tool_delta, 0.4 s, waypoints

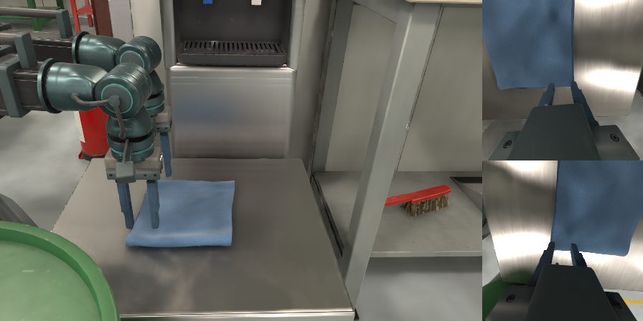R -158 435 507, 0 100 0, 100 0 4, 32. L -162 434 667, 5 100 1, -100 5 -4, 32. Camera 909, 2 52 85, 100 -3 0

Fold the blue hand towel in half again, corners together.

R500500500500500500500 L505497500494500500500
